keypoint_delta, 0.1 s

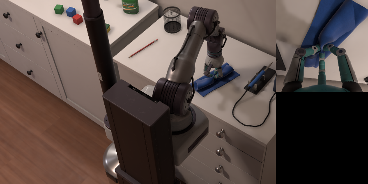R 166 1417 1336, 0 100 0, -55 0 84, 4, tips 0 -9 120, 7 4 120, -8 4 120. Camera 1443, -8 74 67, 99 11 0

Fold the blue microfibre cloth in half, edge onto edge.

R496504506505499493496500507t500516490i479488482m521488483
